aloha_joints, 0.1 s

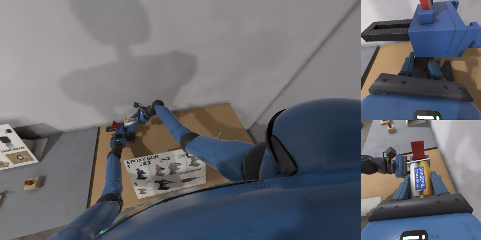R joints -12 33 55 53 -67 100, 658 77 192, 21 80 -56, 98 -22 5, 51. L joints 3 15 52 85 -12 72, 685 198 59, 90 -16 -41, -29 -92 -27, 34. Torso joints 809. Base. Camera 97 -28 903, 52 -22 -82, -39 -92 0
[0.045, 0.256, 0.905, 1.490, -0.202, 1.263, 0.36, -0.211, 0.572, 0.960, 0.933, -1.168, 1.748, 0.54, 0.809, 0.000, 0.000, 0.000]

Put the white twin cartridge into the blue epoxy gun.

[0.045, 0.254, 0.908, 1.490, -0.203, 1.264, 0.01, -0.234, 0.553, 0.917, 1.015, -1.061, 1.747, 0.48, 0.809, 0.000, 0.000, 0.000]
